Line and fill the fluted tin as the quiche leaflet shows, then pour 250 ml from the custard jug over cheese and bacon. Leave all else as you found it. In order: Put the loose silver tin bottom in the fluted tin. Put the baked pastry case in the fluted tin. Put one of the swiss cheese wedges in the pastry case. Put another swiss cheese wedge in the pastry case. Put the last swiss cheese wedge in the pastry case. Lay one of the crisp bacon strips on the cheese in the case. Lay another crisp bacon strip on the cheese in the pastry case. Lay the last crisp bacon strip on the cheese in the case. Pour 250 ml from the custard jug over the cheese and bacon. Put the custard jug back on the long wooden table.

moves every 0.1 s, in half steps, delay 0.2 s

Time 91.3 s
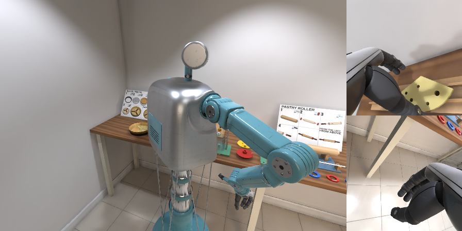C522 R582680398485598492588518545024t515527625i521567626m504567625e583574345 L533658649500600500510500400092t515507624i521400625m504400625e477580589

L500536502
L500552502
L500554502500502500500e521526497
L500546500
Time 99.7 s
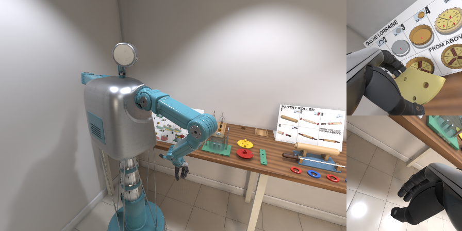C522 R510680448488598487567518572024t515527625i521567626m504567625e529574399 L401619639499600500500500400070t516496624i521411625m504410625e334558585

L550572439500554498500
L535570426500552500500
L522568418500550500500
L511564411500546498500
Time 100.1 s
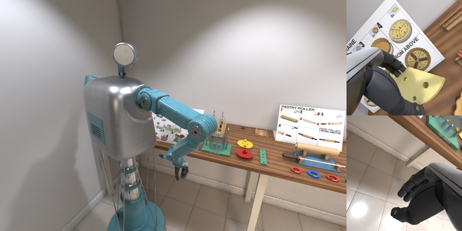C522 R510680448488598487567518572024t515527625i521567626m504567625e529574399 L414635629500600500461500408070t516496624i521411625m504410625e336565588

L503560410500544498500
L495554410500540500500
L490548416498534500500
L489534436498526500500
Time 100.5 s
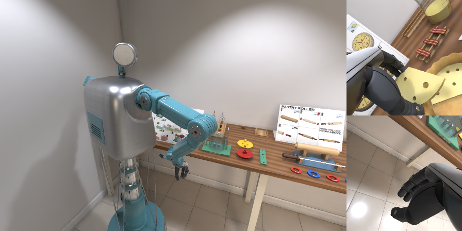C522 R510680448488598487567518572024t515527625i521567626m504567625e529574399 L417649610500600501432501427070t516496624i521411625m504410625e336567587

L492522458500516500500
L497510481500508500500
hold
hold
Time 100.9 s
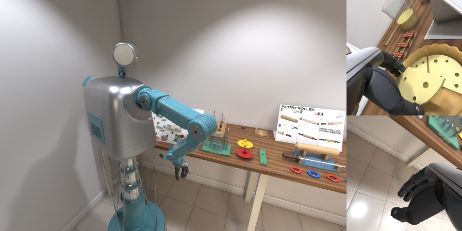C522 R510680448488598487567517572024t515527625i521567626m504567625e529574399 L416656596500600501418501442070t516496624i521411625m504410625e335568586

hold
hold
hold
L502500502
hold
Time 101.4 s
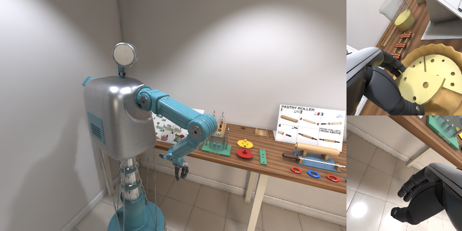C522 R510680448488598487567518572024t515527625i521567626m504567625e529574399 L416657596500600500418500443070t516496624i521411625m504410625e335568586

hold
hold
L500522500
L502544502
L502556502500502500500
